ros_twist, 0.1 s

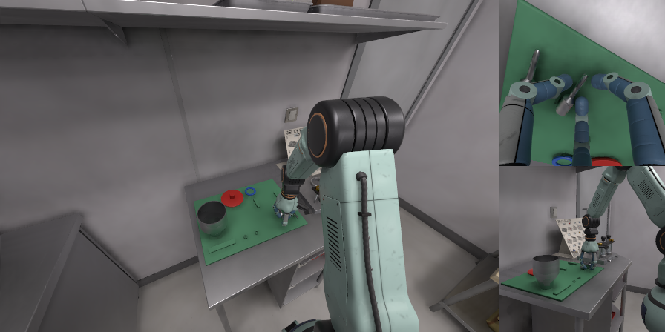R 370 -191 31, 0 0 -100, 14 99 0, 28, tips 0 -22 147, 19 11 147, -19 11 147. Base. Camera 48 167 665, 70 -39 -60, -49 -87 0

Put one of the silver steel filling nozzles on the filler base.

twist: {linear: {x: 0.000, y: 0.001, z: -0.022}, angular: {x: 0.00, y: 0.00, z: 0.00}}
gripper: {position: 0.028}
thumb: {thumb_x: 0.000, thumb_y: 0.000, thumb_z: 0.000}
index: {index_x: 0.000, index_y: 0.000, index_z: 0.000}
middle: {middle_x: 0.000, middle_y: 0.000, middle_z: 0.000}
cmd_vel: {linear: {x: 0.000, y: 0.000}, angular: {z: 0.00}}
